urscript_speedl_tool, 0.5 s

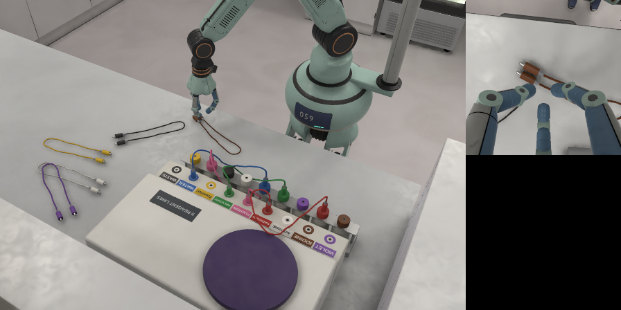R -97 967 1202, -3 100 -1, 58 1 -81, 24, tips 0 -20 147, 18 10 147, -17 11 147. Base. Camera 1027, 1 70 71, 100 -1 0

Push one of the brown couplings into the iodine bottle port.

speedl(in_tool([0.001, -0.003, 0.036, -0.01, 0.05, -0.02]), a=5)
rq_move(211)
set_thumb([0.000, 0.000, 0.000])
set_index([0.000, 0.000, 0.000])
set_middle([0.000, 0.000, 0.000])
set_base([0.000, 0.000, 0.000])
